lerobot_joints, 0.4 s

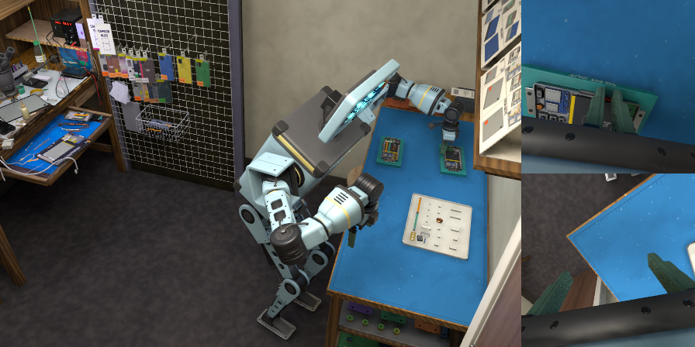R joints 130 51 -77 124 -71 104 -104, 389 -212 1057, 0 0 -100, 0 100 0, 110. L joints 75 96 -56 93 94 -81 23, 372 625 894, 0 0 -100, -42 91 0, 11. Torso joints 395. Base. Camera 850 -1358 2329, -47 60 -65, 79 61 0
{"right_j1.pos": 129.9, "right_j2.pos": 51.2, "right_j3.pos": -77.1, "right_j4.pos": 124.2, "right_j5.pos": -70.7, "right_j6.pos": 103.8, "right_j7.pos": -103.8, "right_grip.pos": 100, "left_j1.pos": 74.8, "left_j2.pos": 96.3, "left_j3.pos": -55.9, "left_j4.pos": 93.2, "left_j5.pos": 94.1, "left_j6.pos": -81.1, "left_j7.pos": 22.9, "left_grip.pos": 10, "t1.pos": 395.2, "forward.pos": 0.0, "left.pos": 0.0, "turn_left.pos": 0.0}

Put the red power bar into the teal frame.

{"right_j1.pos": 129.9, "right_j2.pos": 51.2, "right_j3.pos": -77.1, "right_j4.pos": 124.2, "right_j5.pos": -70.7, "right_j6.pos": 103.8, "right_j7.pos": -103.8, "right_grip.pos": 100, "left_j1.pos": 74.7, "left_j2.pos": 96.3, "left_j3.pos": -56.1, "left_j4.pos": 93.1, "left_j5.pos": 94.1, "left_j6.pos": -80.7, "left_j7.pos": 23.0, "left_grip.pos": 8, "t1.pos": 395.2, "forward.pos": -0.1, "left.pos": 0.0, "turn_left.pos": 0.0}
